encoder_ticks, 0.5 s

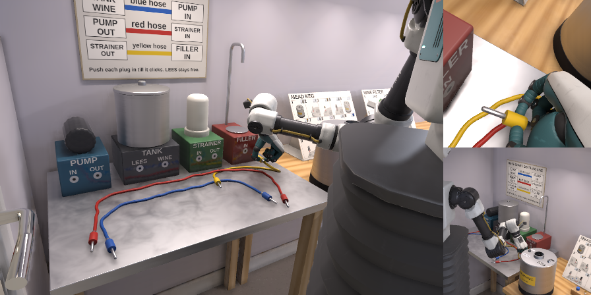R joints 1 26 95 2 -103 134, 355 -459 41, 31 7 -95, -63 -74 -26, 3, tips 16 34 106, 19 59 108, 6 45 63, -10 43 56, -22 42 51. Torso joints 430. Base. Camera 188 446 433, 30 -88 -35, -94 -34 6
2057,2339,3134,2074,873,3572,3,16,34,106,19,59,108,6,45,63,-10,43,56,-22,42,51,430,0,0,2048

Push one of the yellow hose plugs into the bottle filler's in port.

2058,2339,3133,2073,874,3570,0,21,52,96,22,40,96,6,45,63,-10,44,55,-22,42,51,430,0,0,2048
